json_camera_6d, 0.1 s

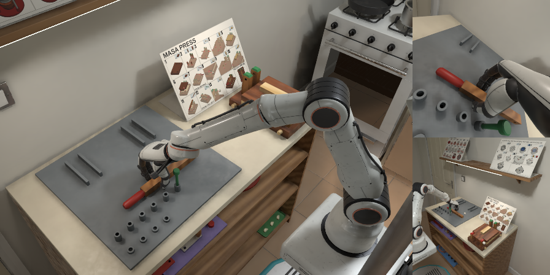R -174 147 1318, -1 71 71, -73 -48 48, 44, tips 21 34 177, 34 99 178, 9 99 178, -14 57 94, -30 56 85. Base. Camera 1070, 1 -71 -71
{"arm": {"position": [-0.174, 0.147, 1.318], "rotation": [-0.678, 0.517, -0.522, -0.735, -0.483, 0.477], "gripper": 0.044, "thumb": [0.021, 0.034, 0.177], "index": [0.034, 0.099, 0.178], "middle": [0.009, 0.099, 0.178], "ring": [-0.014, 0.057, 0.094], "little": [-0.030, 0.056, 0.085]}, "base": [0.000, 0.000, 0.000]}

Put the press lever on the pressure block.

{"arm": {"position": [-0.174, 0.147, 1.318], "rotation": [-0.679, 0.517, -0.522, -0.734, -0.484, 0.476], "gripper": 0.043, "thumb": [0.021, 0.035, 0.177], "index": [0.034, 0.098, 0.178], "middle": [0.009, 0.098, 0.178], "ring": [-0.014, 0.058, 0.094], "little": [-0.030, 0.056, 0.085]}, "base": [0.000, 0.000, 0.000]}
